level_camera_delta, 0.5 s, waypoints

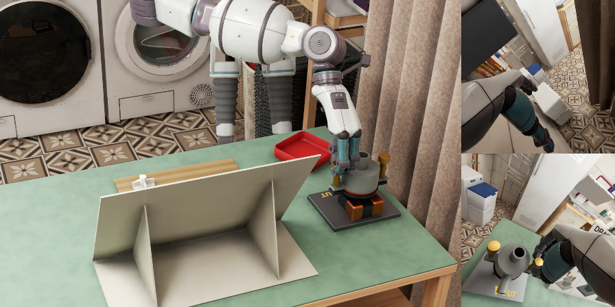R 255 895 1391, -2 100 0, 19 0 -98, 16, tips 22 40 153, 33 76 154, 9 77 154. L 944 836 1780, 0 100 0, -11 0 99, 119, tips 21 13 152, 30 -130 154, 6 -130 154. Camera 1035, 1 53 85, 100 -2 0

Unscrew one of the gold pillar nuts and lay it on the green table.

R499500499501413499485t502522493i498490497m500490496 L500500500500500500500
